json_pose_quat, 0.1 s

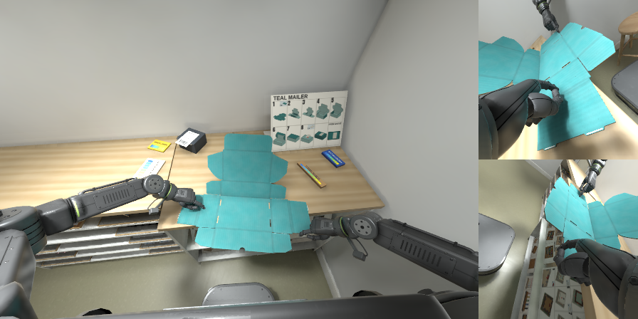R 302 -304 859, -3 -8 -100, 42 90 -8, 0, tips 28 65 79, 25 91 102, 4 33 54, -9 32 49, -19 32 46. L 445 184 867, 0 -2 -100, -9 100 -2, 0, tips 28 -66 80, 24 -93 102, 5 -34 54, -8 -31 49, -18 -32 45. Base. Head -3 48. Camera 129 -5 1511, 67 -3 -74, -5 -100 0
{"right": {"position": [0.302, -0.304, 0.859], "rotation": [0.008, -0.218, -0.975, 0.041], "gripper": 0.000, "thumb": [0.028, 0.065, 0.079], "index": [0.025, 0.091, 0.102], "middle": [0.004, 0.033, 0.054], "ring": [-0.009, 0.032, 0.049], "little": [-0.019, 0.032, 0.046]}, "left": {"position": [0.445, 0.184, 0.867], "rotation": [0.002, 0.044, -0.999, 0.012], "gripper": 0.000, "thumb": [0.028, -0.066, 0.080], "index": [0.024, -0.093, 0.102], "middle": [0.005, -0.034, 0.054], "ring": [-0.008, -0.031, 0.049], "little": [-0.018, -0.032, 0.045]}, "base": [0.000, 0.000, 0.000], "head": [-0.052, 0.837]}

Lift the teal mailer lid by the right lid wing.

{"right": {"position": [0.319, -0.308, 0.859], "rotation": [0.007, -0.219, -0.975, 0.041], "thumb": [0.028, 0.066, 0.079], "index": [0.023, 0.091, 0.102], "ring": [-0.009, 0.032, 0.050], "little": [-0.018, 0.031, 0.046]}, "left": {"position": [0.444, 0.186, 0.861], "rotation": [0.002, 0.043, -0.999, -0.002], "thumb": [0.028, -0.065, 0.079], "index": [0.023, -0.083, 0.105], "ring": [-0.009, -0.031, 0.050]}, "head": [-0.055, 0.837]}
